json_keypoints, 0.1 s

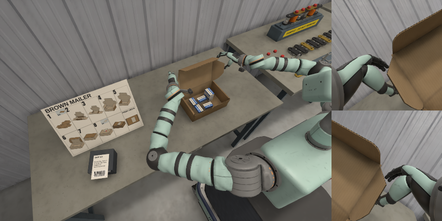R 644 -155 204, 44 40 -80, 86 9 51, 57, tips 12 4 105, 17 74 106, 4 74 106. L 640 163 204, 44 -40 -81, -86 8 -51, 57, tips 12 -4 104, 18 -74 106, 3 -74 105. Base. Camera 60 495 896, 51 -24 -83, -45 -89 -2
{"right": {"points": [591.6, -203.8, 300.4, 611.1, -158.9, 184.3, 676.9, -151.9, 223.5], "thumb": [12.1, 4.4, 104.6], "index": [17.4, 73.8, 105.6], "middle": [3.8, 74.0, 105.6]}, "left": {"points": [587.1, 210.3, 300.4, 606.8, 165.8, 184.0, 673.1, 159.8, 223.2], "thumb": [12.1, -4.3, 104.3], "index": [17.7, -74.0, 105.8], "middle": [3.1, -74.4, 105.2]}, "base": [0.0, 0.0, 0.000]}

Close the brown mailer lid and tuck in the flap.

{"right": {"points": [592.8, -204.2, 299.7, 605.0, -149.3, 186.9, 671.7, -141.3, 224.2], "thumb": [13.3, 3.9, 104.5], "index": [17.4, 74.0, 105.6], "middle": [3.9, 74.0, 105.7]}, "left": {"points": [588.5, 210.9, 300.5, 600.6, 155.6, 187.9, 668.3, 149.4, 224.7], "thumb": [13.3, -4.9, 104.3], "index": [17.7, -74.2, 105.8], "middle": [3.1, -74.3, 105.3]}}
